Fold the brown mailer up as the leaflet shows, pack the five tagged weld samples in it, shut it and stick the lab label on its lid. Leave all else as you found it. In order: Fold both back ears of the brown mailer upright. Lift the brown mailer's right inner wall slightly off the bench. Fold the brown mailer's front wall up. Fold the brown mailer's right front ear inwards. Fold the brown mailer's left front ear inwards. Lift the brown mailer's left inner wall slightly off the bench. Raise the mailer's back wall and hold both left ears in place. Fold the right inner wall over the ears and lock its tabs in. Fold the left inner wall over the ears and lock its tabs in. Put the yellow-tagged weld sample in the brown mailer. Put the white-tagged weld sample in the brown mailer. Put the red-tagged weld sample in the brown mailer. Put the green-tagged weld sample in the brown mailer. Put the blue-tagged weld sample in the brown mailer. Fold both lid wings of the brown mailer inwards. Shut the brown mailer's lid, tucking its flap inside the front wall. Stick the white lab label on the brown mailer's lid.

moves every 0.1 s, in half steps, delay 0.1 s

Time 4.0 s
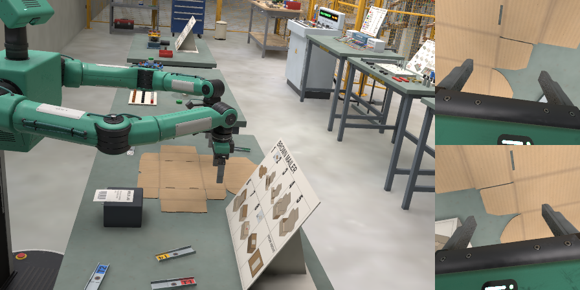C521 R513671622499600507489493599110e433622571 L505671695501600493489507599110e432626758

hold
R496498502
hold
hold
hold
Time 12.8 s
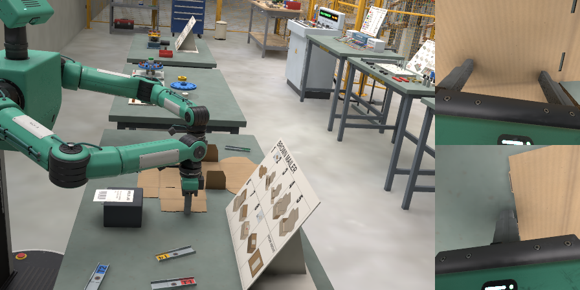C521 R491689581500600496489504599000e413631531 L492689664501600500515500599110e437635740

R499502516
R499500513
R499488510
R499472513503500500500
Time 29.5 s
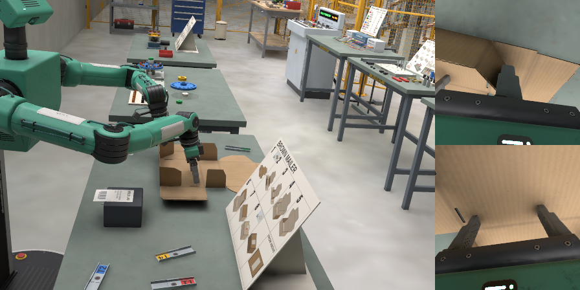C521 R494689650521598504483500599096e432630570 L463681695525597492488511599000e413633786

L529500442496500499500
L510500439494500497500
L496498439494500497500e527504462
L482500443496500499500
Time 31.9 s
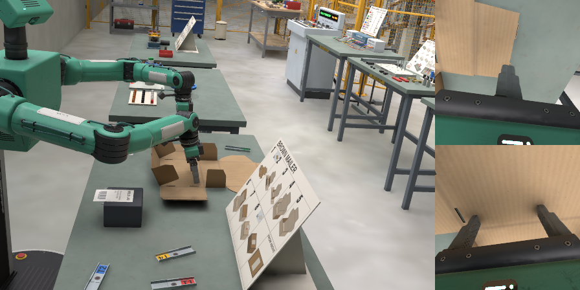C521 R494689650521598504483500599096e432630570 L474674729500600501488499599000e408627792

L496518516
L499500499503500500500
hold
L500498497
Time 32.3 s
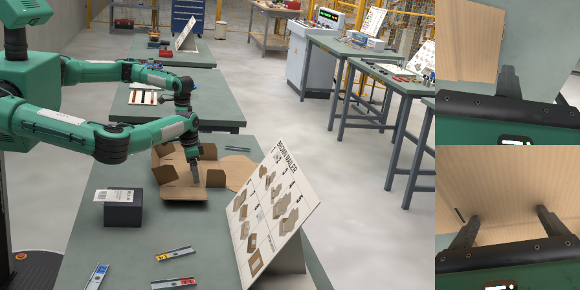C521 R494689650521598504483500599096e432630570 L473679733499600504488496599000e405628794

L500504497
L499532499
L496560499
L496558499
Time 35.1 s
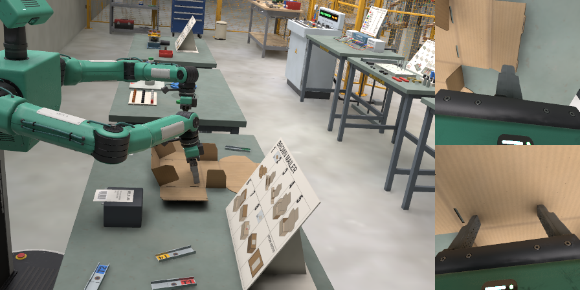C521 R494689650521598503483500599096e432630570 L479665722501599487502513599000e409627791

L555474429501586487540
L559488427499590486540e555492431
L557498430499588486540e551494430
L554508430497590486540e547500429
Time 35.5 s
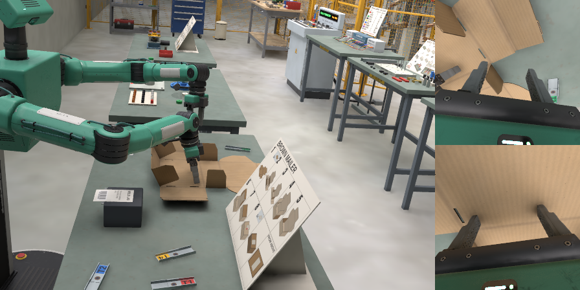C521 R494689650521598503483500599096e432630570 L491661708502599486560510580076e421625778

L554514430497590486526e542506428
L554520433498590485500e541504426
L550520440498584485500e535506429
L532510462500552489500e521504454
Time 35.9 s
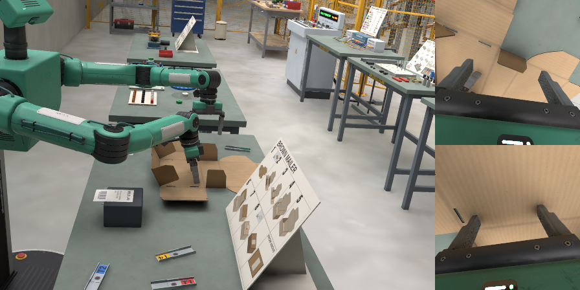C521 R494689650521598504483500599096e432630570 L502664694501599483596503527110e430625763

L512502487500520494500e509498481
hold
hold
hold
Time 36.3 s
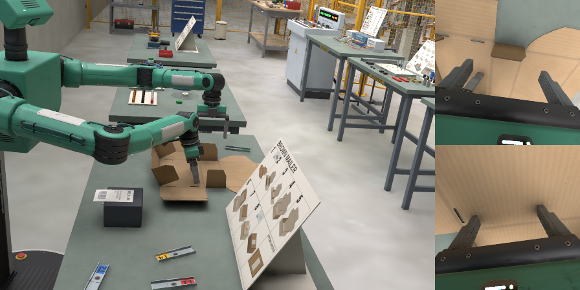C521 R494689650521598504483500599096e432630570 L505665691502599483599500511110e432624758

hold
L497502500
hold
L500502500
hold
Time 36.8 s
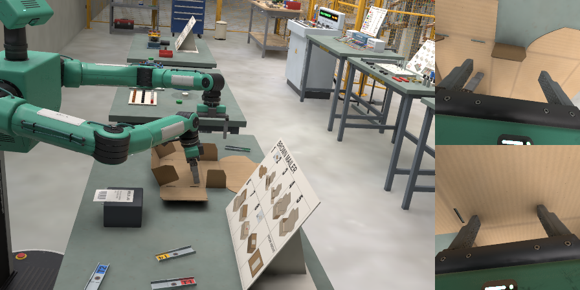C521 R494689650521598504483500599096e432630570 L505665691502598483599500512110e432625758

hold
hold
R497520500500500497500 L496528502
R496520502501500493500 L494554503
R496520502500500492500 L494570503
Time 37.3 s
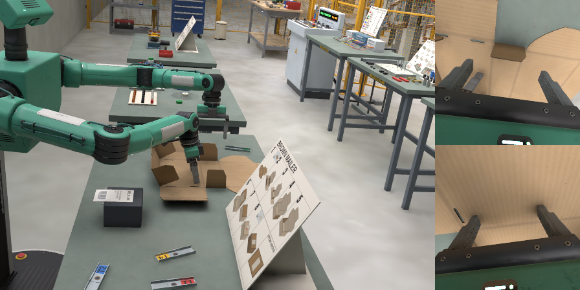C521 R494689650522598504483500599096e432630570 L505667691502598483599500512110e432626759

R496520502500500492500 L493562502
R497520500500500492500 L476534500
R497520500500500492500 L462502500
R497520500500500492500 L459476497499500501500
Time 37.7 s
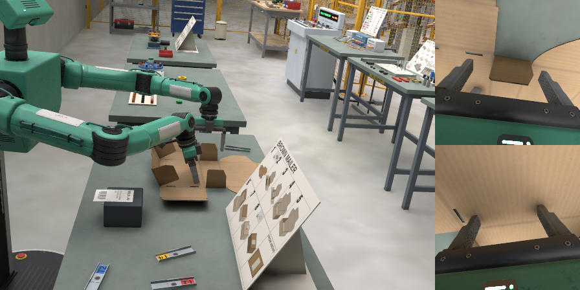C521 R494688650529596505483500599096e431630567 L503679691502599483599500512110e430632761

R497520500500500492500 L462468494500500506500
L457466490499502510500
L452468491499504516500e500484503
L447474492498504517500
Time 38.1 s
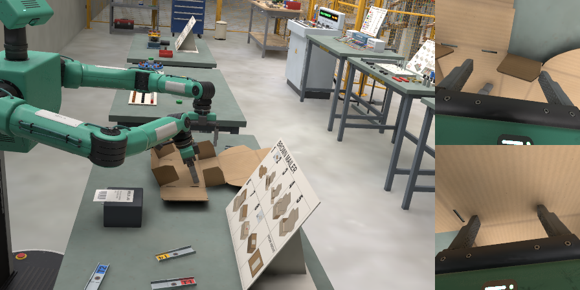C521 R494688650534594506482500598096e431630565 L495673691501598483599501512110e429630765

L446482494498504520500
L445490492498504520500
L445496492498502520500
L442506492499502516500
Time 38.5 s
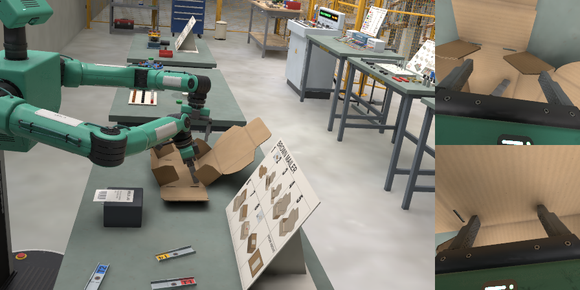C521 R494688650534594506482500598096e431630565 L485667689491598481599511509110e428628767

L443514494499502513500
L450520495499502513500
L459522495
L470520497
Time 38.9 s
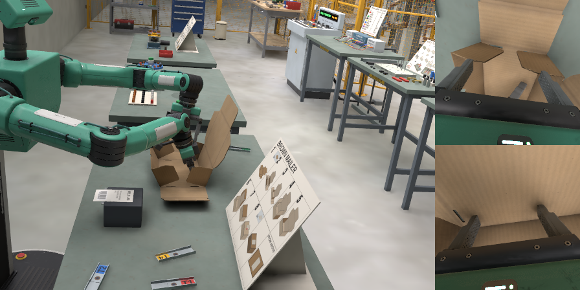C521 R494688650534594506482500598096e431630565 L475667688486597480598516508110e426630770

L480518498500500508500
L489514500
hold
hold
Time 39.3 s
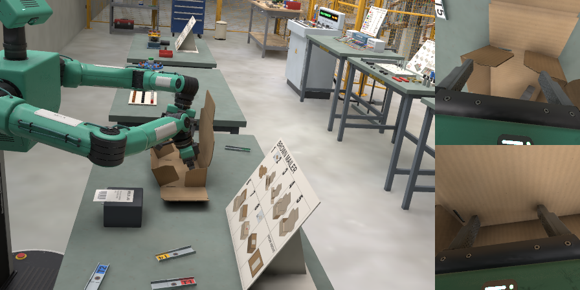C521 R494688650534594506482500598096e431630565 L470668687484597480598518508110e425631771

hold
L497514500503494494500
L497516500502490486494
L500516500502492489500e493498510
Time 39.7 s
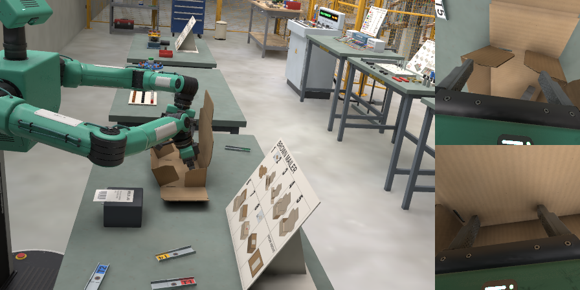C521 R494688650534594506482500598096e431630565 L470669687486597481598516509110e424631772

L507510501501496496489
L511508502503498497500
L513510501501498496491
L513512501501498496500
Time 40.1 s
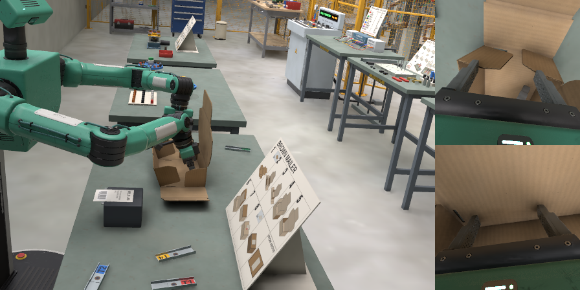C521 R494688650534594506482500598096e431630565 L471670687494598481599508513093e423631774

L511512500501498496492
L511514500503498494500
L510512501502498491493
L507516501
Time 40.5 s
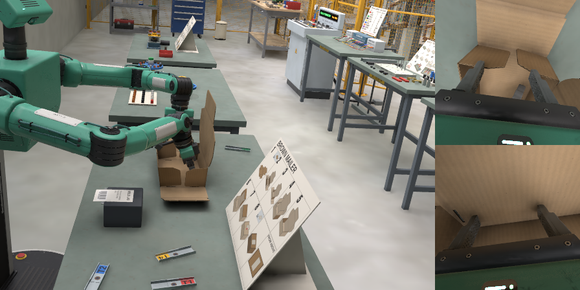C521 R494688650534594506482500598096e431630565 L473670688500598482599503514075e423631774

L503516500500500500495
L503520500
L501520499
hold
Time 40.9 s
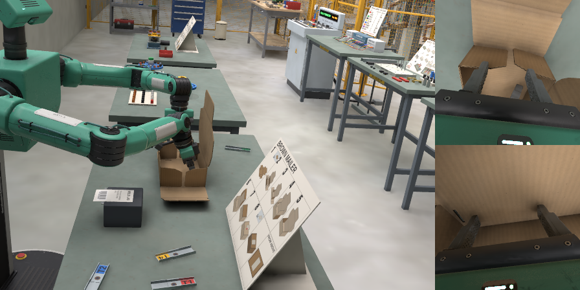C521 R494688650534594506482500598096e431630565 L474671688503598483599500515062e423631774

R499514499499502501460
R490480496497504506460
R480442492498504509460 L501520499501500501503
R474404495499504510468 L500518500501500501503
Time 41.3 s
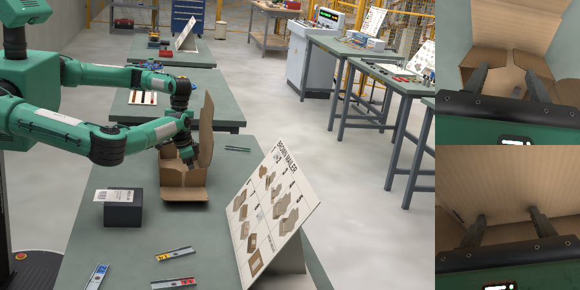C521 R493688650533594505483501599062e431629565 L474671688503598482599500515062e423631774

R471398493499502510460 L500520500
R478412474500502511470
R487430450503502511500
R499458425506500508500
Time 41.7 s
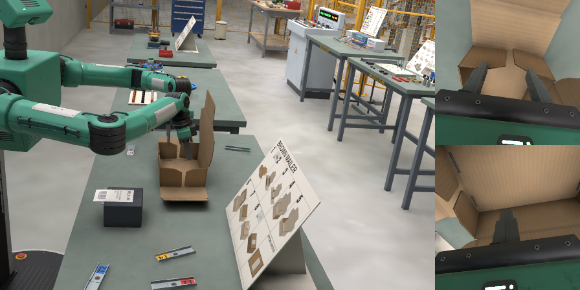C521 R488668647526596504485500599000e431619562 L474671688504598483599499515064e423631774

R509482408509500505500 L501520499500500503503
R513496398507500504500 L501520499500500503503
R513496398507500504500 L500520500500500503503
R513494398507500504500 L500520500502500504496
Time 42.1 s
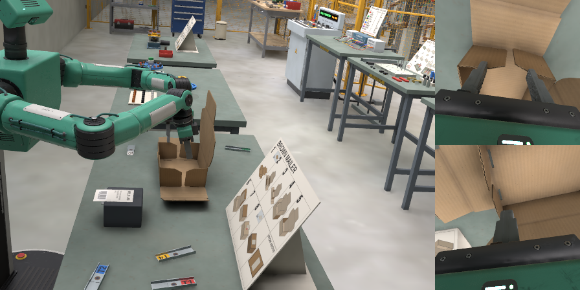C521 R489663629522597509485494599000e425618548 L474671688504598482599499515066e422631775

R513498398510500504500
R512504396509500502500
R512512399507500501500
R513524403506500500500 L500518500
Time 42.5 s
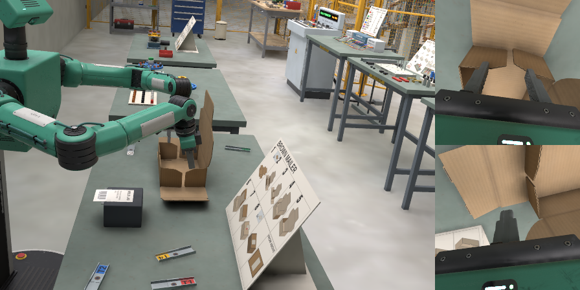C521 R492662608520597515485488598000e416620534 L474671688504598483599499515061e423631774

R515536407504502498500
R515544410506502497500
R514542417
R508528447501500499500
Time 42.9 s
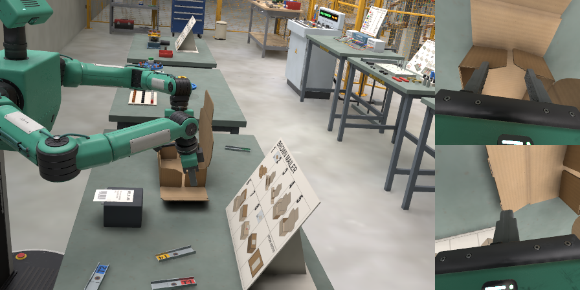C521 R495669588521596519486484598000e408625524 L474671688503598483599499515061e423631774

R504510481
L500518500
hold
R500504503
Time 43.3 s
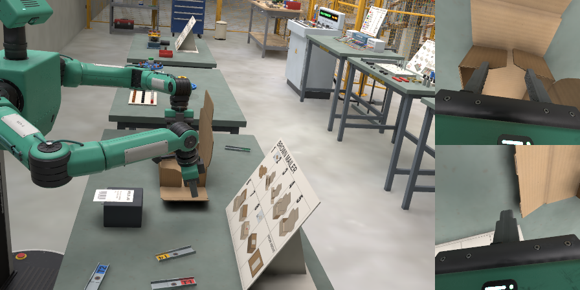C521 R496672581521596520486483597000e405626522 L474671688503598483599499515061e423631774

R499530504503500500500
R499558507
R499572504504500501500
R499568510507500501500
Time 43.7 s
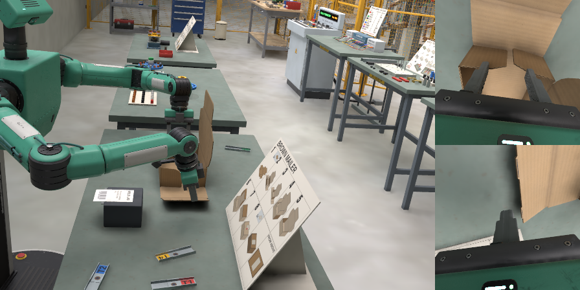C521 R496678582521595521486482597000e405629522 L474671688503598483599499515061e423631774

R493546534523500502500
R490518564538500506500
R490498578547500505500
R492490580547500505500
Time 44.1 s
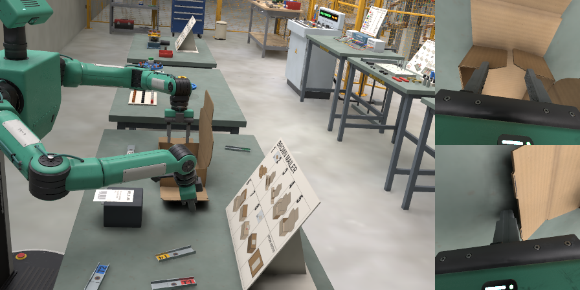C521 R495688588519592535486467593000e404636522 L474671688503598483599499515061e423631774

R490484575538500506500
R490470564528498505500
R490450558521498503500
R491440554517498502500
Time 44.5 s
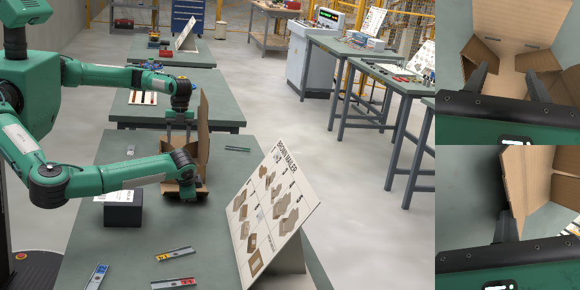C521 R493683601516579559488442581000e403642523 L475672688503599483599500515062e423631774

R490438558513500501500
R488442566511500500516e518488513
R487460570510502498500e519488515
R487474564508504497500e515496514
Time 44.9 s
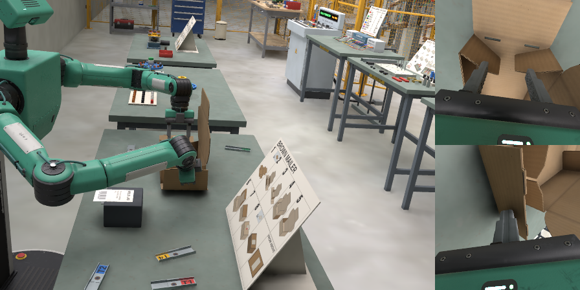C521 R492672612515573567489434575006e405640525 L475672688503599483599500515063e423631774

R490488540e507504510
hold
hold
hold
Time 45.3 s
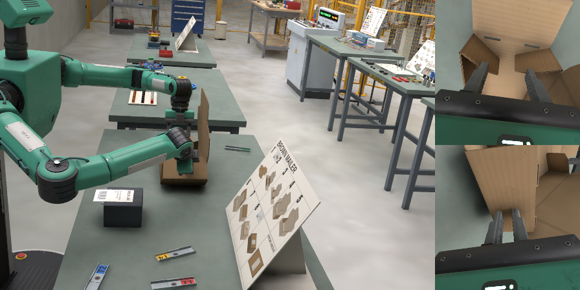C521 R490668621518570569490432572016e407640527 L475672688503598483599500515062e423631774

R497502503
hold
hold
hold
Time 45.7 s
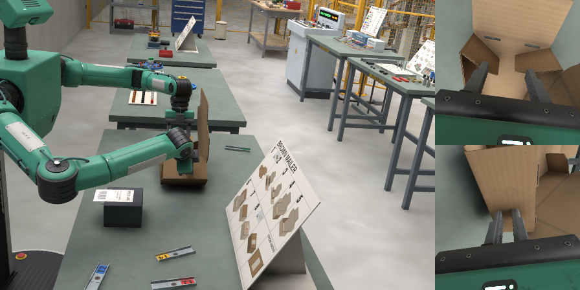C521 R490668621518570569490431572016e407640527 L475672688503598483599500515062e423631774

R497500506499500499516 L499514501
R496500513499502499532 L499516501
R495500526500502497500
R496504537500504494500
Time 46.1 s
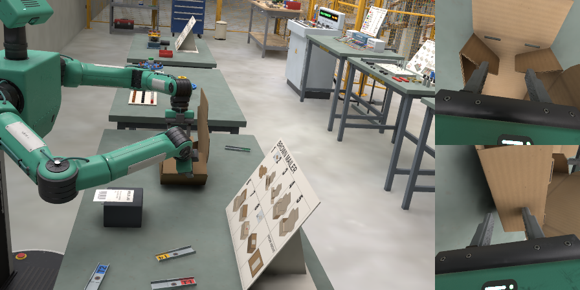C521 R490668623519570569490432572048e407640527 L475672687503598483599500515062e423631774

R496508545500506494500
R498510547500506494500
R498506531501504496500
R499502513500502497505
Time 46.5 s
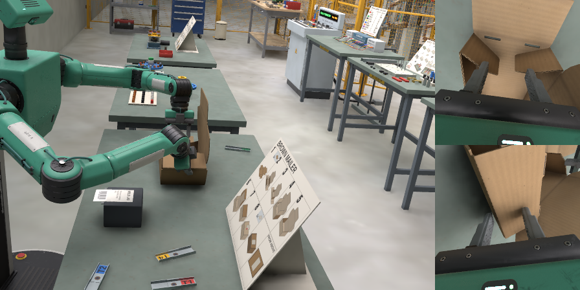C521 R489670631524569568490432572048e409641529 L475672687503598482599500515062e423631774

hold
R500500500500500500497
L499516501
hold
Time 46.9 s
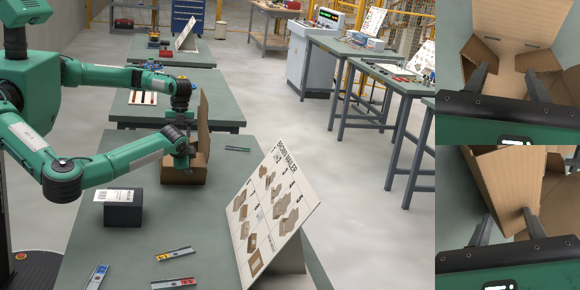C521 R489670632525568569490432572050e409641530 L475672687503598482599500515062e423631774

hold
R499506516491504495508
R495510528482508487514
R494516533470510480500
